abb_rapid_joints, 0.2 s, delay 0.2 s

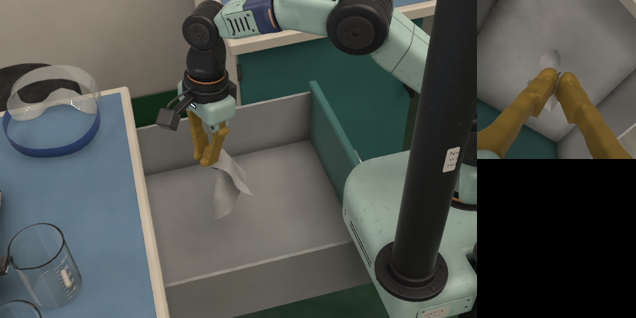R joints -60 41 67 7 67 -57, 233 347 224, -5 13 -99, 91 41 0, 2. Torso joints 580. Camera -449 408 889, 70 -11 -71, -23 -97 -7
MoveAbsJ [-59.8,41.4,66.8,6.9,67.2,-56.5], vmax, fine, tool0;
g_MoveTo 1.8;
Set_torso [579.5];

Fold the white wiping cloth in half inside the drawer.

MoveAbsJ [-60.5,40.7,67.3,8.1,67.6,-60.3], vmax, fine, tool0;
g_MoveTo 0.0;
